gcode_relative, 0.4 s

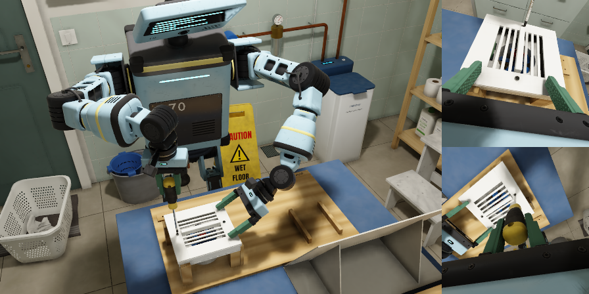R 528 -118 291, 0 1 -100, -27 -96 -1, 32. L 525 32 131, 6 -85 -53, -100 -7 0, 109. Base. Camera 1322 -148 988, -79 17 -59, 24 97 -3

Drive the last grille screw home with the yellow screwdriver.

T1 G91 G1 X0.5 Y2.4 Z-0.1 A-0.4 B0.4 C-23.8 S0.0
